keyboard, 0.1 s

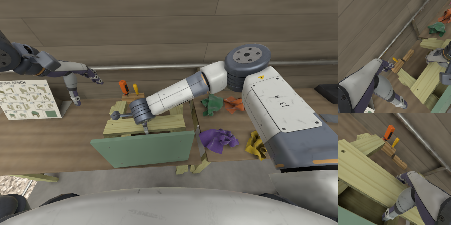R -110 500 312, 2 99 -12, -12 12 99, 96, tips 15 -13 123, 21 106 124, 4 106 125, -12 107 122, -28 103 103. L -291 278 316, 0 100 0, -26 0 -96, 96, tips 15 13 123, 21 -106 124, 4 -106 126, -12 -107 121, -28 -105 102. Base. Head 0 52. Camera 764, 0 79 62, 100 0 0

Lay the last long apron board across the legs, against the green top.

R> r1 w1
